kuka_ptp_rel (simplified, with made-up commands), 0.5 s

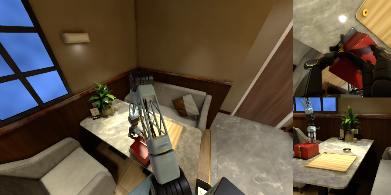R joints 19 47 6 118 -15 16 124, 600 -135 160, 0 0 -100, -57 -82 0, 22, tips 0 -25 176, 30 94 176, 0 21 177, -30 94 176. Torso joints 668. Base. Camera 12 150 1090, 67 -50 -55, -60 -80 0

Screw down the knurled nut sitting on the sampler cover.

PTP_REL {A1 -0.01, A2 0.06, A3 -0.01, A4 -0.06, A5 -0.02, A6 0.01, A7 0.02}
GRIP(31.1)
SET_thumb({thumb_x 0.0, thumb_y -4.7, thumb_z 0.3})
SET_index({index_x 0.0, index_y 10.4, index_z -5.4})
SET_middle({middle_x 0.0, middle_y 5.4, middle_z 0.5})
SET_ring({ring_x 0.0, ring_y 9.4, ring_z -5.5})
